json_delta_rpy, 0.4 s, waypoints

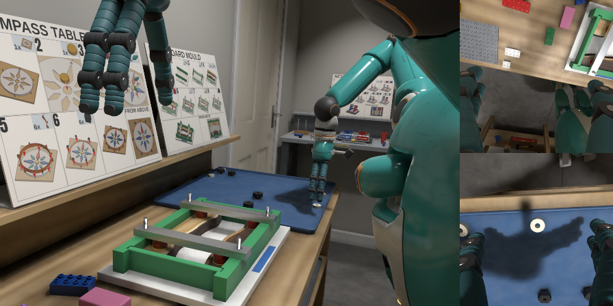R 242 -385 919, -1 0 -100, 16 99 0, 126, tips 0 -76 146, 12 74 147, -12 74 147. L 470 337 1199, 0 0 -100, 0 -100 0, 126, tips 0 75 145, 12 -74 147, -12 -74 147. Base. Camera 298 702 1218, 19 -96 -19, -98 -20 5

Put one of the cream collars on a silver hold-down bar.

{"right": {"position": {"x": 1.2, "y": 0.7, "z": -6.8}, "grip": 0.88, "thumb": {"thumb_x": 0.0, "thumb_y": 8.7, "thumb_z": -0.4}, "index": {"index_x": 0.0, "index_y": -7.5, "index_z": -0.7}, "middle": {"middle_x": 0.0, "middle_y": -8.3, "middle_z": -0.6}}, "left": {"position": {"x": -0.2, "y": -0.2, "z": 0.1}}, "base": {"forward": -0.1, "left": -0.2, "turn_left": 0.0}}
